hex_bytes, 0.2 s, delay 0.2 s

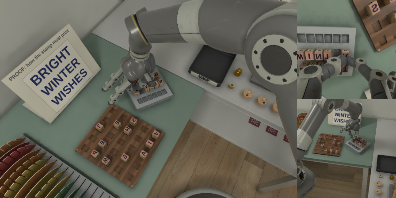R -16 686 438, -7 100 -3, -91 -7 -41, 0, tips 0 -11 175, 30 108 169, 0 7 177, -30 110 169. Camera 749, 4 87 49, 100 -5 0

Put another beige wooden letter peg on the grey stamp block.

9449558008057C6B0ED598008008008008008008008008008008147F3
